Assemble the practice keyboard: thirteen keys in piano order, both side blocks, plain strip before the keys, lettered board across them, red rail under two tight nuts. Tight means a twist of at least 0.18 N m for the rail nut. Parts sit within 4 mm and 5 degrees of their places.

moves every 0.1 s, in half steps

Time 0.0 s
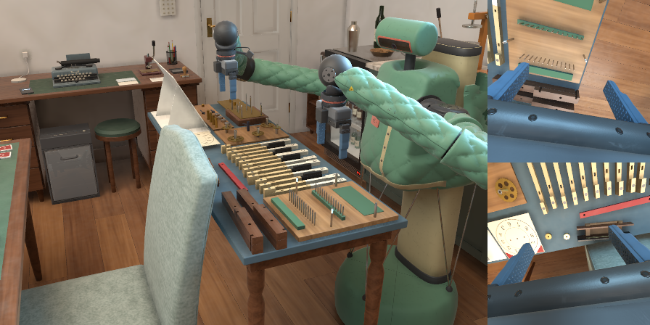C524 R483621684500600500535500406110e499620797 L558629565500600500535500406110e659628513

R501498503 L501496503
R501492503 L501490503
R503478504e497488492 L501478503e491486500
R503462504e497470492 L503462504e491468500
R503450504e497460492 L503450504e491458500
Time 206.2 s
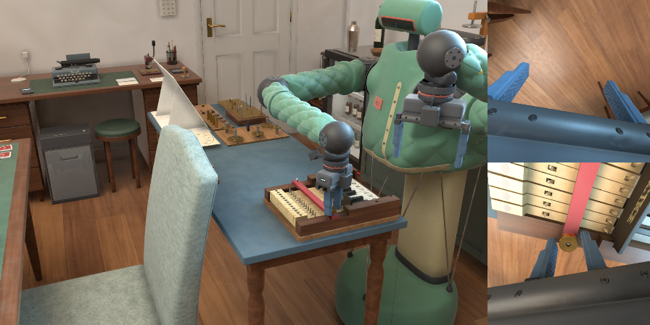C524 R559669550500600500563500578038e525614673 L593602482500600500587500451110e701602517

R501496503500422500500e511516488
R501496503500402500500
R501496503500394500500
R501494503500394500500
R501496503500394500500
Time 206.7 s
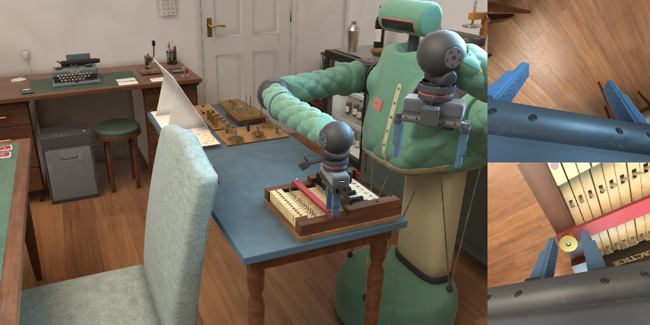C524 R559669550500600500484500599035e525616673 L593602482500600500587500451110e701602517

R501496503500396500500
R501496503500392500500
R501498503500392500500
R501498503500396500500
R501496503500394500500
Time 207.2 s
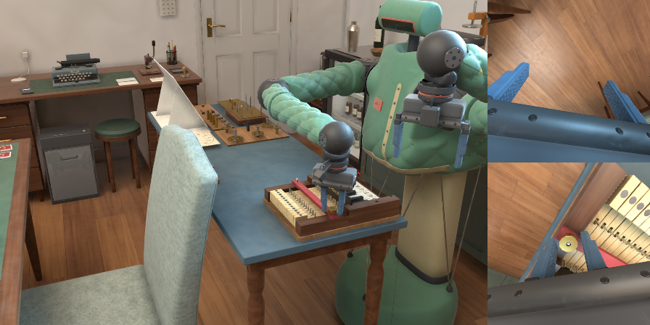C524 R559669550500600500405500531035e525616673 L593602482500600500587500451110e701602517

R501496503500394500500
R503496504498394499500
R503496504498394499500
R501496503500394500500
R502498501500394500500
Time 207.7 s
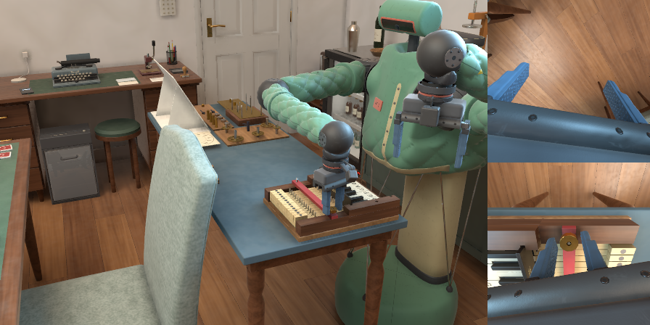C524 R559669550500600500417500444035e525616673 L593602482500600500587500451110e701602517

R502498501500396500500
R501496503500394500500
R501496503500394500500
R501496503500394500500
R501496503500396500500
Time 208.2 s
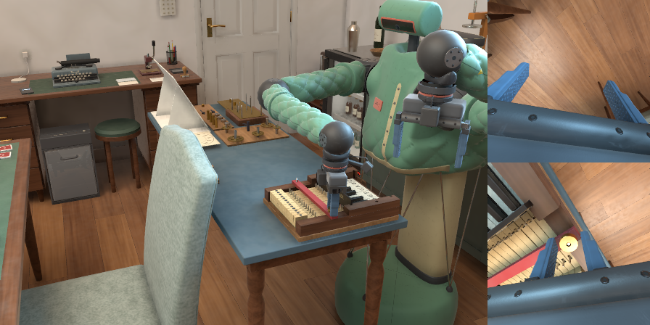C524 R559669550500600500511500401035e525616673 L593602482500600500587500451110e701602517

R501496503500394500500
R501496503500394500500
R503498504500396500500
R503498504500394500500
R501496503500394500500
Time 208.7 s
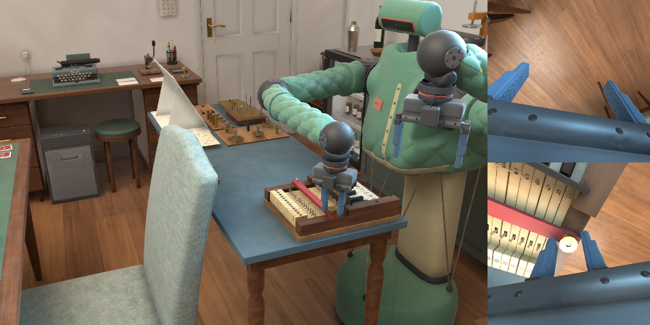C524 R559669550500600500590500456035e525616673 L593602482500600500587500451110e701602517

R501496503500402500465
R501496503500434500500
R501496503500472500500
R501496503500492500500
hold
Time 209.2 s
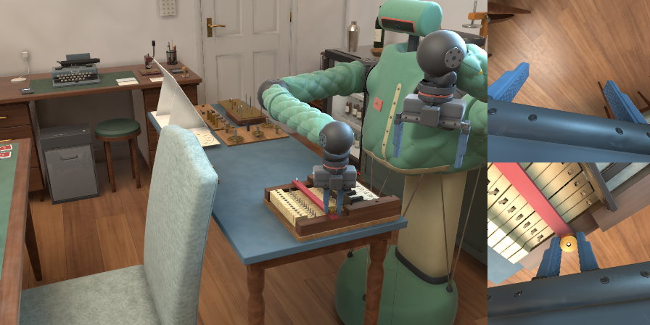C524 R559669550500600500600500495023e525616673 L593602482500600500587500451110e701602517

hold
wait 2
R501496503498544499500
R501496503498586499500
R501496503500600500500
R501496503500602500500
